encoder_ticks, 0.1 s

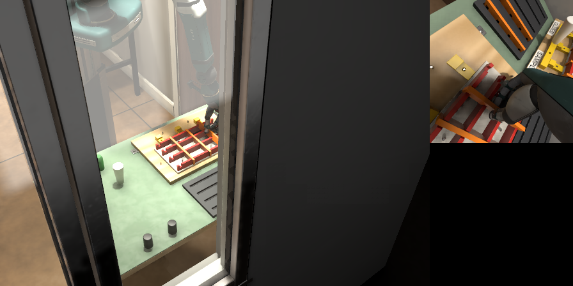R joints 1 65 103 -3 -59, 523 -28 38, -11 -51 -85, 56 67 -48, 4, tips 13 28 126, 22 45 118, 4 49 120. Torso joints 838. Base. Camera 1104 -1374 1257, -29 69 -66, 92 39 1
2057,2789,3219,2019,1380,4,13,28,126,22,45,118,4,49,120,838,0,0,2048

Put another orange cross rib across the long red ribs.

2056,2797,3213,2017,1381,0,13,33,125,21,44,117,5,47,119,838,0,0,2048
